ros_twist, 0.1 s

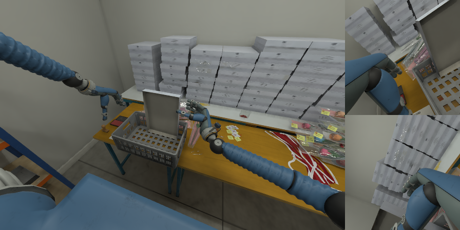R 734 163 1072, 23 96 16, 97 -22 -7, 120, tips 26 1 198, 37 148 200, 7 148 200, -22 148 194. L 608 660 1017, 0 0 -100, -100 0 0, 154, tips 26 17 196, 37 -167 198, 7 -168 200, -22 -169 194. Camera 102 34 1506, 74 26 -62, 33 -94 0

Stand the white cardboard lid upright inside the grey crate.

right_twist: {linear: {x: -0.036, y: -0.112, z: 0.022}, angular: {x: 0.00, y: 0.00, z: 0.00}}
right_gripper: {position: 0.120}
right_thumb: {thumb_x: 0.000, thumb_y: 0.000, thumb_z: 0.000}
right_index: {index_x: 0.000, index_y: 0.000, index_z: 0.000}
right_middle: {middle_x: 0.000, middle_y: 0.000, middle_z: 0.000}
right_ring: {ring_x: 0.000, ring_y: 0.000, ring_z: 0.000}
left_twist: {linear: {x: 0.001, y: 0.000, z: 0.000}, angular: {x: 0.00, y: 0.00, z: 0.00}}
left_gripper: {position: 0.154}
left_thumb: {thumb_x: 0.000, thumb_y: 0.000, thumb_z: 0.000}
left_index: {index_x: 0.000, index_y: 0.000, index_z: 0.000}
left_middle: {middle_x: 0.000, middle_y: 0.000, middle_z: 0.000}
left_ring: {ring_x: 0.000, ring_y: 0.000, ring_z: 0.000}
